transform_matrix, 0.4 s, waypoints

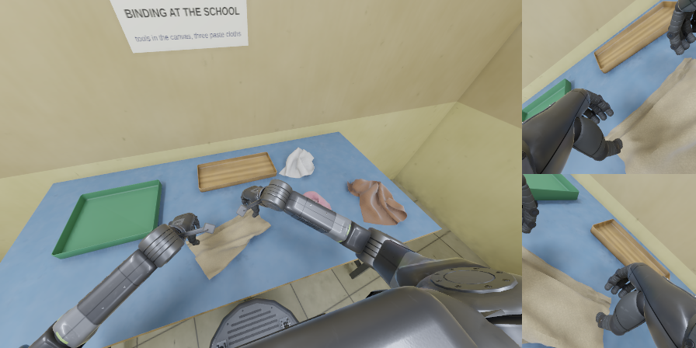R 440 -86 72, 0 9 -100, 96 29 3, 42, tips 15 19 124, 21 75 125, 4 76 125, -13 76 121, -28 78 109. L 395 118 72, 3 -9 -100, -100 -2 -3, 42, tips 15 -18 124, 21 -75 125, 4 -76 125, -13 -76 122, -27 -78 109. Base. Camera 69 -22 664, 66 -19 -73, -27 -96 0
right matrix: -0.289 0.957 0.000 0.440 0.953 0.288 0.089 -0.086 0.086 0.026 -0.996 0.072; gripper: 0.042; thumb: 0.015 0.019 0.124; index: 0.021 0.075 0.125; middle: 0.004 0.076 0.125; ring: -0.013 0.076 0.121; little: -0.028 0.078 0.109
left matrix: 0.021 -0.999 0.028 0.395 -0.996 -0.023 -0.087 0.118 0.087 -0.026 -0.996 0.072; gripper: 0.042; thumb: 0.015 -0.018 0.124; index: 0.021 -0.075 0.125; middle: 0.004 -0.076 0.125; ring: -0.013 -0.076 0.122; little: -0.027 -0.078 0.109
base: 0.000 0.000 0.000

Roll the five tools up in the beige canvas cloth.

right matrix: -0.378 0.926 -0.005 0.469 0.926 0.378 0.007 -0.090 0.008 -0.002 -1.000 0.044; thumb: 0.015 0.018 0.124; ring: -0.013 0.075 0.121; little: -0.027 0.078 0.109
left matrix: 0.115 -0.993 0.003 0.400 -0.993 -0.115 -0.009 0.137 0.009 -0.002 -1.000 0.043; gripper: 0.043; thumb: 0.015 -0.018 0.125; index: 0.021 -0.076 0.125; middle: 0.004 -0.077 0.126; little: -0.027 -0.078 0.110
